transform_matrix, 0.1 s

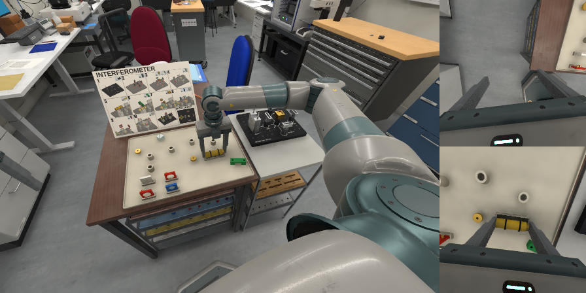R 553 -263 771, 1 0 -100, -24 -97 0, 83. L 562 331 937, 0 0 -100, -1 -100 0, 128. Camera 124 -40 1337, 58 -34 -74, -50 -86 0
right matrix: 0.971 -0.237 0.005 0.553 -0.237 -0.971 0.003 -0.263 0.004 -0.004 -1.000 0.771; gripper: 0.083
left matrix: 1.000 -0.006 0.000 0.562 -0.006 -1.000 0.000 0.331 0.000 0.000 -1.000 0.937; gripper: 0.128

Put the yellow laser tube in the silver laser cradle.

right matrix: 0.971 -0.237 0.005 0.553 -0.237 -0.971 0.003 -0.264 0.004 -0.005 -1.000 0.805; gripper: 0.073
left matrix: 1.000 -0.006 0.000 0.561 -0.006 -1.000 0.000 0.330 0.000 0.000 -1.000 0.937
